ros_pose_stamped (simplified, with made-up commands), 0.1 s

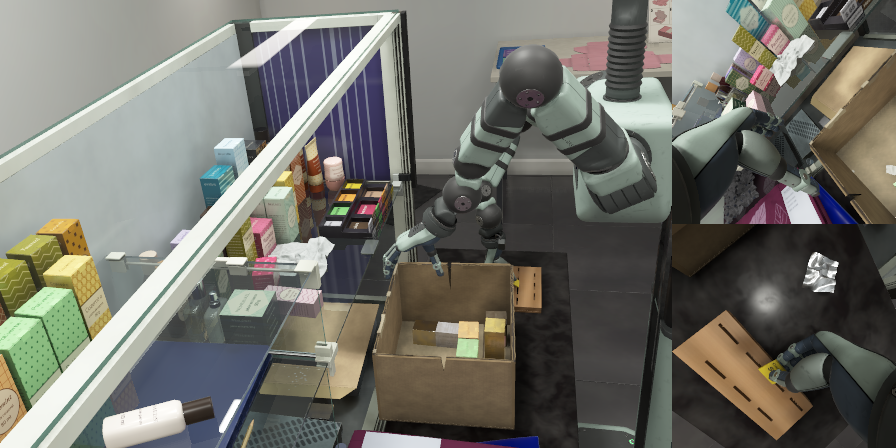R 264 -268 37, -72 -1 -69, 69 0 -72, 0, tips 13 34 104, 18 45 105, 4 46 105, -11 41 102. L 436 225 368, 1 1 -100, -100 -1 -1, 81, tips 13 10 103, 18 -89 104, 3 -89 105, -11 -90 102. Base. Camera 221 1354 1093, 27 -84 -46, -96 -25 -11
right_pose: {position: {x: 0.2640, y: -0.2682, z: 0.0365}, orientation: {x: -0.649, y: -0.652, z: 0.281, w: 0.274}}
right_gripper: {position: 0.0000}
right_thumb: {thumb_x: 0.0127, thumb_y: 0.0337, thumb_z: 0.1042}
right_index: {index_x: 0.0178, index_y: 0.0455, index_z: 0.1048}
right_middle: {middle_x: 0.0036, middle_y: 0.0459, middle_z: 0.1048}
right_ring: {ring_x: -0.0105, ring_y: 0.0408, ring_z: 0.1021}
left_pose: {position: {x: 0.4363, y: 0.2245, z: 0.3683}, orientation: {x: -0.710, y: 0.704, z: -0.001, w: 0.004}}
left_gripper: {position: 0.0806}
left_thumb: {thumb_x: 0.0126, thumb_y: 0.0103, thumb_z: 0.1033}
left_index: {index_x: 0.0178, index_y: -0.0890, index_z: 0.1043}
left_middle: {middle_x: 0.0034, middle_y: -0.0895, middle_z: 0.1053}
left_ring: {ring_x: -0.0106, ring_y: -0.0901, ring_z: 0.1021}
base: {forward: 0.0000, left: 0.0000, turn_left: 0.000}

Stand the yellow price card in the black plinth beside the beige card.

right_pose: {position: {x: 0.2631, y: -0.2675, z: 0.0377}, orientation: {x: -0.648, y: -0.653, z: 0.281, w: 0.274}}
right_thumb: {thumb_x: 0.0135, thumb_y: 0.0414, thumb_z: 0.1014}
right_index: {index_x: 0.0173, index_y: 0.0416, index_z: 0.1036}
right_middle: {middle_x: 0.0038, middle_y: 0.0435, middle_z: 0.1035}
right_ring: {ring_x: -0.0105, ring_y: 0.0415, ring_z: 0.1021}
left_pose: {position: {x: 0.4364, y: 0.2247, z: 0.3683}, orientation: {x: -0.710, y: 0.704, z: -0.001, w: 0.004}}
base: {forward: 0.0002, left: -0.0002, turn_left: 0.000}
